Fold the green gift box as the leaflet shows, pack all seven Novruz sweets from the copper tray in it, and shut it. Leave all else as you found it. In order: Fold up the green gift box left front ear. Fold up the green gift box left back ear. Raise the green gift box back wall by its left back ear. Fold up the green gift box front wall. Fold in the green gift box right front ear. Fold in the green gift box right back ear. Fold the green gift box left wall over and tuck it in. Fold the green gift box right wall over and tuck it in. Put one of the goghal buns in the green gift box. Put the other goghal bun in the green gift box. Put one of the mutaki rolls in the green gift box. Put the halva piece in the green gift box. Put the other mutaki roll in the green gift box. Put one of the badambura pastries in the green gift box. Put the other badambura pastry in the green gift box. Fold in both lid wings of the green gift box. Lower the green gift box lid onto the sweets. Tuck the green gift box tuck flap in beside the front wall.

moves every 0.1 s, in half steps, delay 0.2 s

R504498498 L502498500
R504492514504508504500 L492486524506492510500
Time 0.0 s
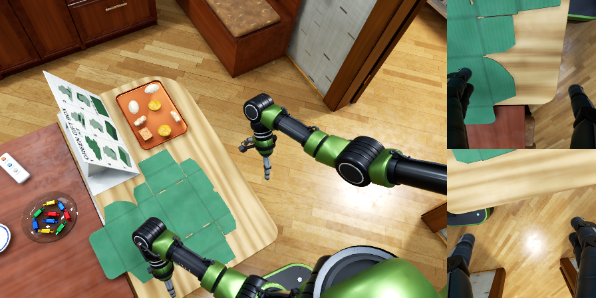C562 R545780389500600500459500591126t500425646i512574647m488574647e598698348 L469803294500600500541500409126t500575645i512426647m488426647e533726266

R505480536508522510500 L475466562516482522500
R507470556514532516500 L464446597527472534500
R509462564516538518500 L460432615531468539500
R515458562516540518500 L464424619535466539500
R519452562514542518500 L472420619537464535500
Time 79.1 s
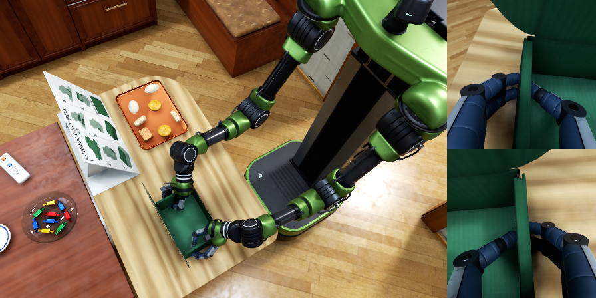C562 R466823360460588475446500584005t500491641i512513644m488513643e544789443 L492820315435564459446499584003t500511643i512491645m488490645e612797365

R504500498t500513495i500477490m500485494
R504504498i500480491m500485493
R504506498t500508497i500487495m500491496
R506506498t500502499i500497499m500498499
R506508498t500500501i500498500m500500501
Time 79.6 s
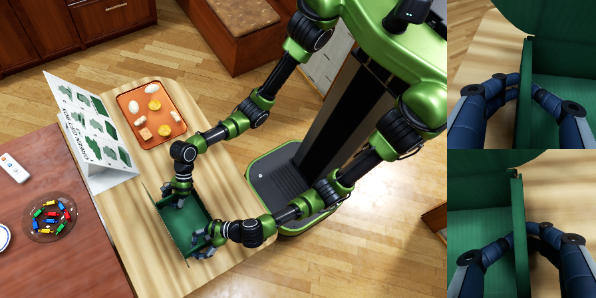C562 R466823360460588475446500584004t500491642i512512645m488512644e544789443 L492820315435564459446499584003t500511643i512491645m488490645e612797365

Rt500512495i500487496m500489497
Rt500522487i500477489m500479491
Rt500523485i500474487m500477489
Rt500523486i500474487m500476489
R504508498500500498500
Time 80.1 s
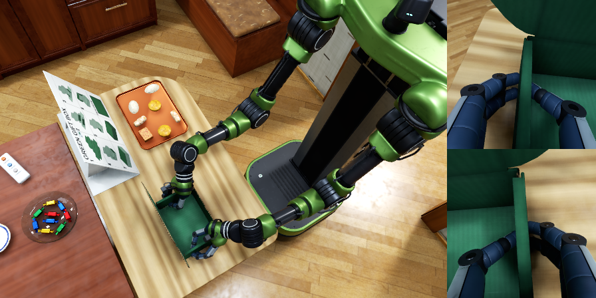C562 R466823360460588475446500584004t500492642i512513646m488513645e544789443 L492820315435564459446499584003t500511643i512491645m488490645e612797365

Rm500477490
hold
R504506498
R504504500
R504500500
R504496500
R504494498
hold
R504494498
hold
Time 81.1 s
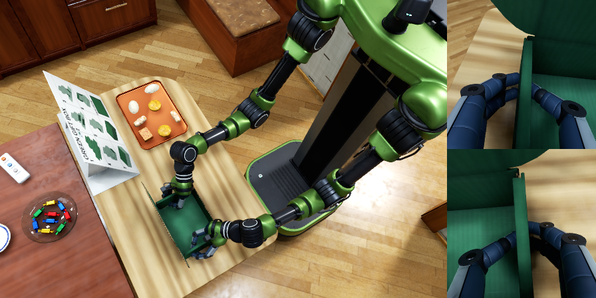C562 R466823360460588475446499584003t500493642i512513645m488513645e544789443 L492820315435564459446499584003t500511643i512491645m488490645e612797365

hold
R502496500t500522487m500477489 L498510504
R502498508 L498500510
R505496548t500521488i500476488m500478489 L501498550t500474484i500521489m500521489
R506494594 L504500596
R508494622 L506500624
R510494626 L506500626t500475485i500520490
R510496608 L504502610
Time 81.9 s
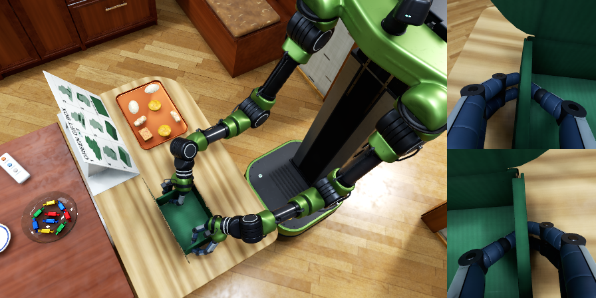C562 R466823366460588475446499584003t500492642i512513645m488512645e546791447 L492820320435564459445499584003t500511643i512491645m488490645e614798368

R508498588 L502504592
R505498564t500520488i500477489m500479490 L501504568
R505500544 L501504548
R502504524 L501508528
R502508512t500515492i500482492m500484493 L500512516t500481490i500515493m500516493
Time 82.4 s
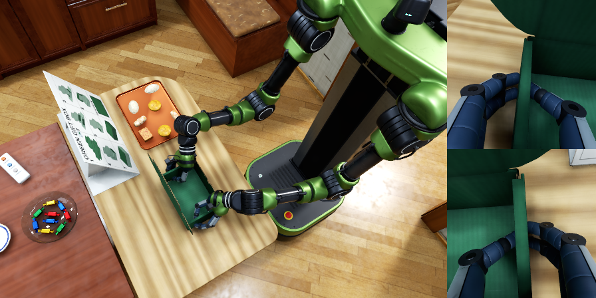C562 R468822387460588475446500584003t500492642i512513645m488512645e553796458 L493820342435563458445500584003t500511643i512491645m488490645e621800375

Rt500505498i500494498m500494498 Lt500493497i500505498m500506498
Rt500499500i500501500m500501500 Lt500501500i500499500m500499500
Rt500498500i500502500m500502500 Lt500502500i500498500m500498500
Rt500497500i500503500m500503500 Lt500503500i500498500m500497500
Rt500496500i500504500m500504500 Lt500504500i500497500m500497500
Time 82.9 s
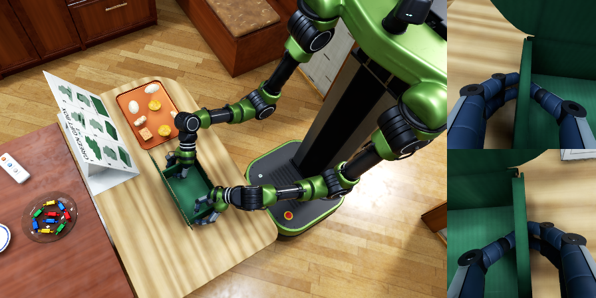C562 R468823390460588475446500584005t500491642i512514646m488513645e553797459 L493820345435564458445499584006t500512643i512489646m488489646e621800376

Rt500488502i500509501m500510502 Lt500512501i500488500m500489500
Rt500488502m500513502 Li500489501
Rt500490502m500514503 Lt500507502m500492501
Ri500502500m500515503 Lt500503501
R500502504t500497501m500513503 L500508502
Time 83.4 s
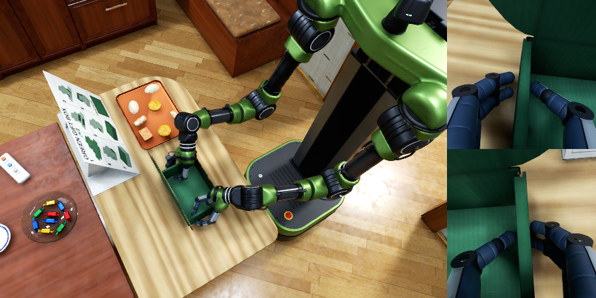C562 R468823390460588474446500584022t500481644i512522646m488517644e553797459 L493820345435564458445499584025t500522644i512480646m488480646e621800376

R500496506498502504500m500513503 L502500504498498500500
R502486508494502510500 L506488504500500498500
R508468510490502514500m500509502 L510468506502502496500
R512452510490500514500 L514452506502502494500
R512458508492500510500m500494500 L514458506
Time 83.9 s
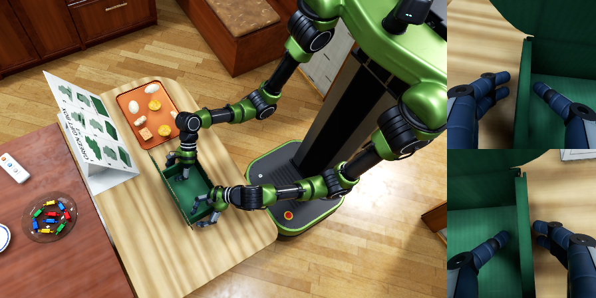C562 R468822390459587474446500584034t500475645i512523646m488530647e555797460 L493820345436565459445499584031t500525645i512477647m488476647e621800376

Rm500491499
Rm500491499
R500498500m500494499
hold
R502498500
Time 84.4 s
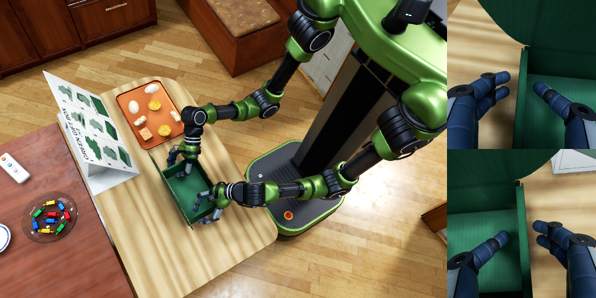C562 R470816391453583470447500584033t500475645i512523646m488527647e558799462 L495814346438567460446500584031t500525645i512477647m488476647e620800376

hold
hold
R504498500
hold
R504498500
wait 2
R502496500 L502496500
R502486500e498488498 L502488500e500488500
R502472500e498474498 L502474500e500474500
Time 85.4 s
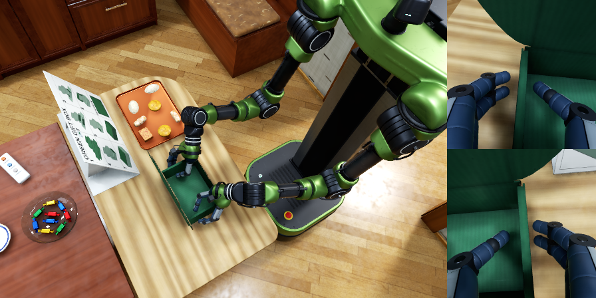C562 R470816391453583470447500585031t500475645i512523646m488524647e558799462 L495814346438567460446500584031t500525645i512477647m488476647e620800376

R502456502e498458498 L502458500e498458500
R502444502e496450498 L502444502e498450498
R502434502e494446496 L502434502e496446498
R502436500e496446496 L502436502e496446498
R502440500e496446498 L502442500e496446498
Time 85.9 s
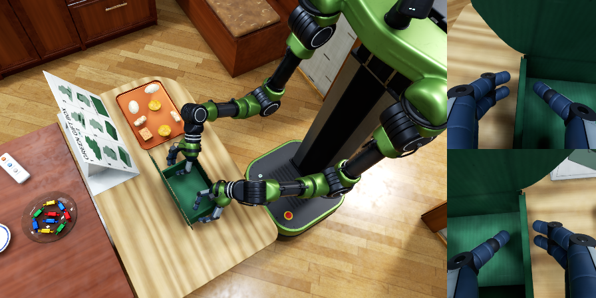C562 R470809391453583470447500584031t500475645i512523646m488524647e558793462 L495808346438567460446500584031t500525645i512477647m488476647e620795376

R502446500e498446498 L502446500e498446498
R502446500e498446498 L502446500e498446498
R502448500e498446498 L502446500e498446500
R502446500e498446498 L502444500e498446498
R502448502e498446500 L502448500e500446500
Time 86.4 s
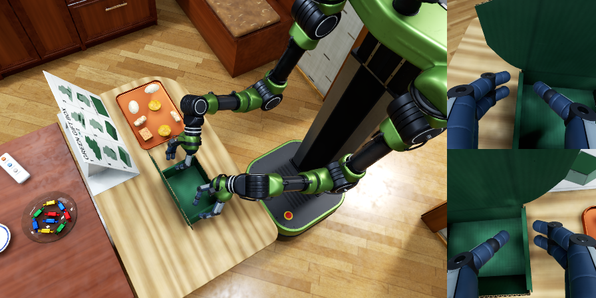C562 R470797391453583470447500584031t500475645i512523646m488524647e558782462 L495795346438567460446500584031t500525645i512477647m488476647e619783376

R502446502e498446498 L502446500e500446500
R502446502e498446498 L502448502e500446500
R502448500e498446498 L502448502e500446500
R502456500e502446500 L502458502e502446500
R502472500e502460500 L502472500e502460500
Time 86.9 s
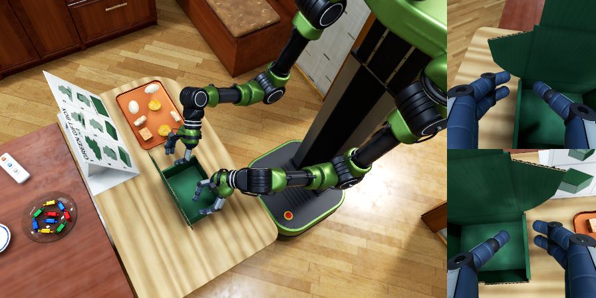C562 R470786391453583470447500584031t500475645i512523646m488524647e558770462 L495784346438567460446500584031t500525645i512477647m488476647e619772376

hold
hold
hold
hold
B500496500
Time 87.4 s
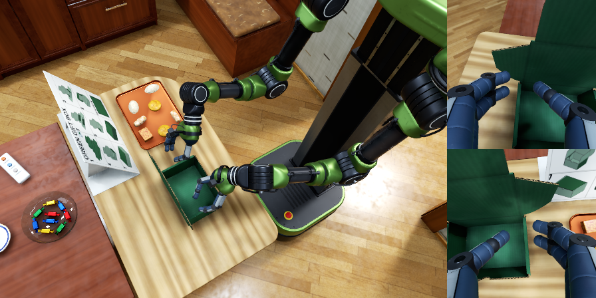C562 R470781391453583470447500584031t500475645i512523646m488524647e558763462 L495779346438567460446500584031t500525645i512477647m488476647e620765376

B500484500
B500468501
B500457502
B500454501
B500459501
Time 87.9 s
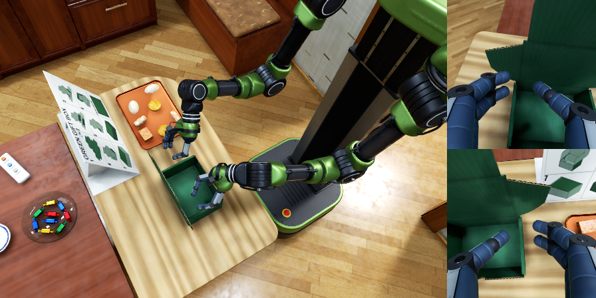C562 R467780395453583470446499584031t500475645i512523646m488524647e555763468 L493779350437567460446499584032t500525645i512477647m488476647e617765381

B500472501
B500489500
hold
hold
hold
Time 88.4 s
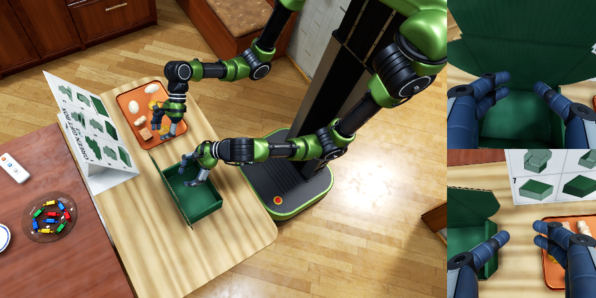C562 R456781412453583469446501584031t500475645i512524646m488524647e545763482 L482778368438567459446501584032t500525645i512477647m488476647e607765396

hold
hold
hold
hold
hold
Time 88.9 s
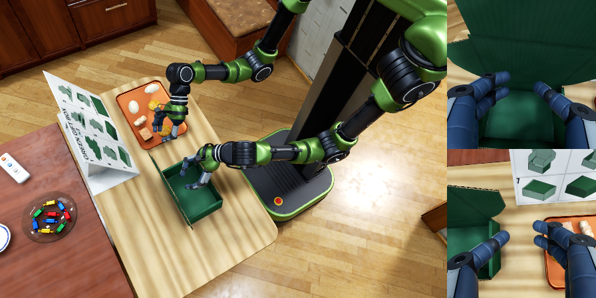C562 R457780411453583470446500584031t500475645i512524646m488524647e545763482 L483779366438567460446500584032t500525645i512477647m488476647e608765396

hold
hold
hold
R498502508t500499500i500501500m500501500 L510498500t500501500i500499500m500499500
R487520544504500494500t500495500i500505500m500504500 L550500483502502498500t500506500i500494500m500494500
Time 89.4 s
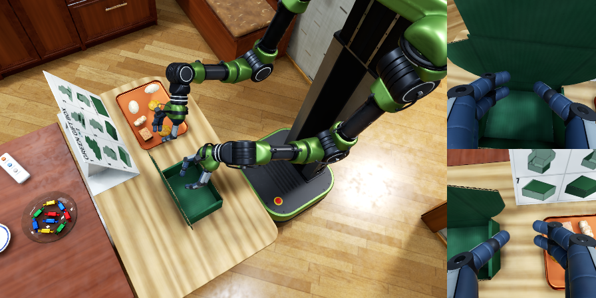C562 R457780410453583470446500584031t500475645i512524646m488524647e545763482 L483779366438567460446500584032t500525645i512477647m488476647e608765396

R476540586510500486500 L597502464506504496500t500504500i500496500m500496500
R468552621512502482500t500492500i500508500m500508500 L635502452508506496500t500510500i500489500m500489500
R465554637514502480500t500497500i500504500m500504500 L649500449508506496500t500503500i500496500m500496500
R463556639514502480500t500492500i500509500m500509500 L653498449508506494500t500510500i500489500m500490500
R461554637514502480500t500496500i500504500m500504500 L653498451508506494500t500503500i500497500m500497500
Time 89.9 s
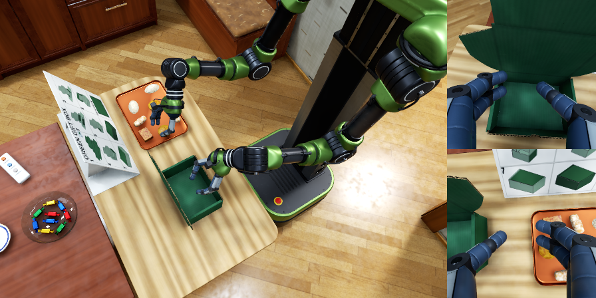C562 R454786422458587473446500584041t500470645i512528646m488528647e544763484 L495779361438569463447499585042t500530645i512471647m488471647e616766397

R458556635514502480500t500490500i500510500m500510500 L653498449508504494500t500511500i500489500m500489500
R461560637516502480500t500497500i500503500m500503500 L653500449508504494500t500503500i500497500m500497500
R463562637516500478500t500490500i500510500m500510500 L653502449508504494500t500511500i500489500m500489500
R464560631514500480500 L643504451508506494500t500513500i500487500m500487500
R476540592510500486500 L601502466506504494500
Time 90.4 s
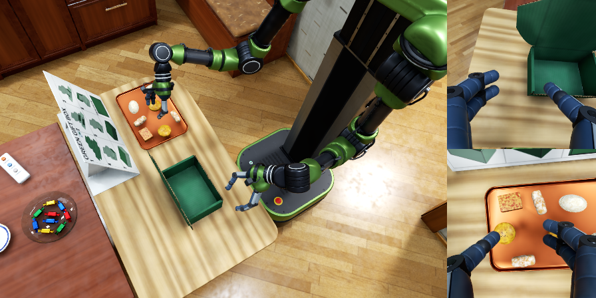C562 R446798451471594482447501585060t500461645i512538647m488538647e537761490 L527779350439573469451495587063t500541646i512460647m488460647e632767405

hold
L520500494
hold
R502498500 Li500499500
L502500500
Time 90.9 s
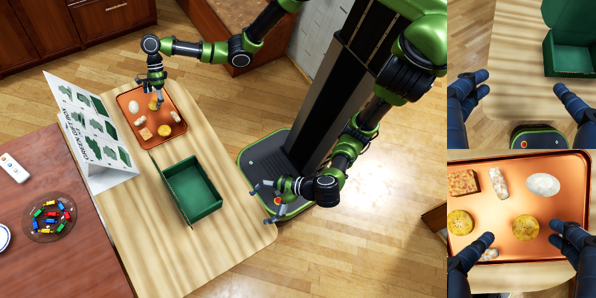C562 R441807469481597487447501585074t500454645i512545647m488545647e529758494 L546779344440576474453493588088t500553646i512448647m488448647e634767410

hold
R502506502
R502544506
R502582510t500504500i500496500m500496500
R502590510t500505500i500495500m500495500
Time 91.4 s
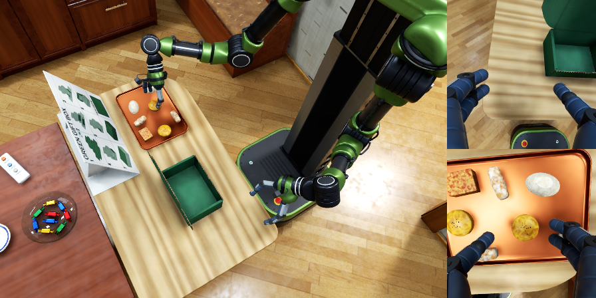C562 R441808469481597488447500585074t500454645i512545647m488545647e529758494 L546780344441576474453494588089t500554646i512447647m488448647e634767410

R502568506t500509500i500491500m500491500
R502538504t500502500i500498500m500499500
R502518502t500506500i500496500m500496500
Rt500501500i500499500m500499500
Rt500504500i500497500m500497500
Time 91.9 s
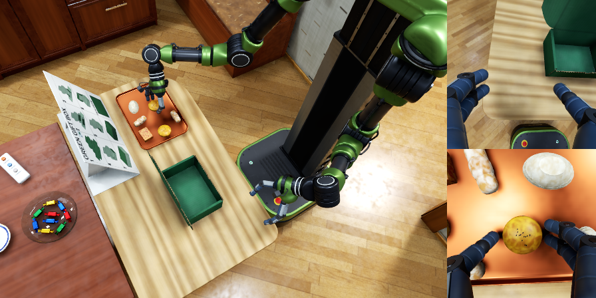C562 R441822470481597488447500585062t500460645i512539647m488539647e529758494 L546780344441576474453494588089t500554646i512447647m488448647e634767410

R504502500t500507499i500494499m500493499
Rt500506499m500494499
Rt500508499i500493499m500491499
Rt500507499i500493500m500492500
Ri500494500
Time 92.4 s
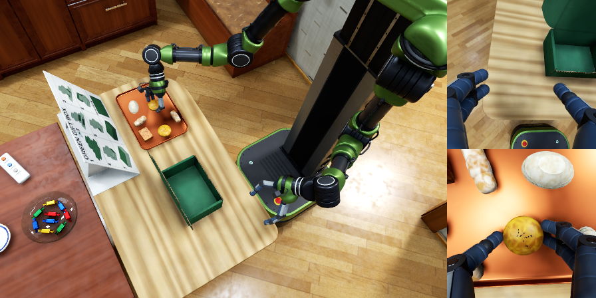C562 R441822471480597488447500585049t500467645i512533646m488535646e529758494 L546780344441576474453494588089t500554646i512447647m488448647e634767410

Rt500507499i500494500m500491500
Rt500508499i500493499m500491499
R504500500
R504490500
R504476500
R504458500
R506442496
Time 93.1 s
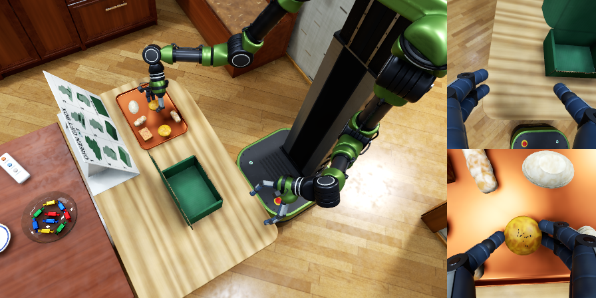C562 R442822471481597488447500585045t500469645i512531646m488532646e529758494 L546780344441576474453494588089t500554646i512447647m488448647e634767410

R508428492t500508499i500494499m500492499
R508422488
R506442490
R504468494
hold
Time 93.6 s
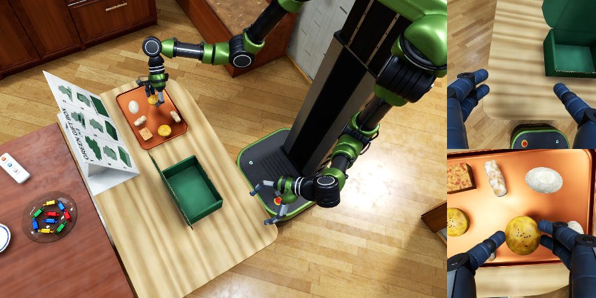C562 R442809469480597488447500585043t500471645i512530646m488531646e530759494 L546780344441576474453494588089t500554646i512447647m488448647e634767410

hold
Rt500508498i500493499m500492499
hold
R512492476
R533484433496500502500
R552478393494500504500
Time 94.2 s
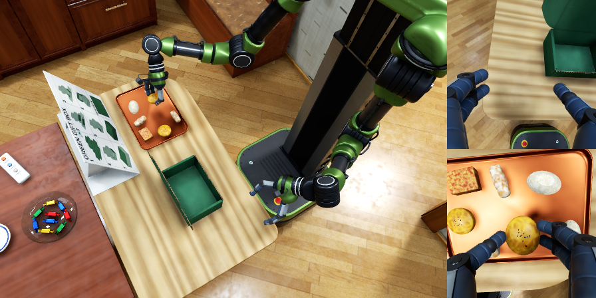C562 R442807469481597488447500585041t500471645i512528646m488530646e530759493 L546780344441576474453494588089t500554646i512447647m488448647e634767410

R566476371492498504500
R568478365490498504500
R569480363490498504500
R569482363490498504500
R569480363490498504500
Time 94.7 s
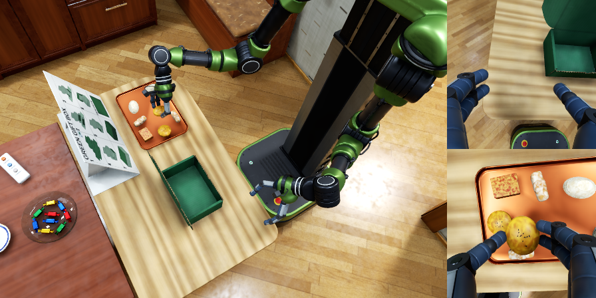C562 R452803448478596484447502585040t500472645i512528646m488529647e538762489 L546780344441576474453494588089t500554646i512447647m488448647e634767410

R567480363490498504500
R567482363490498504500
R569486359490498502500
R573490351492498502500
R577494343
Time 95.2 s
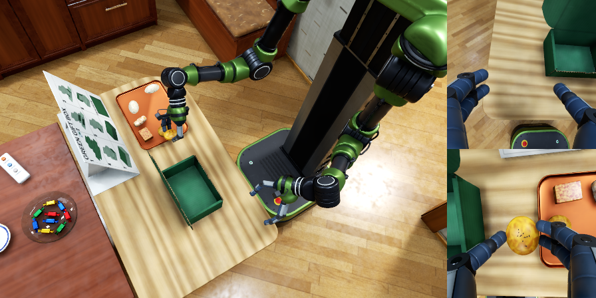C562 R465799419476595479446505584039t500472645i512528646m488529647e545764483 L546780344441576474453494588089t500554646i512447647m488448647e634767410

R583496336494500502500
R583498338494500502500
R575498347
R556504369494498502500 L502498502
R530512397
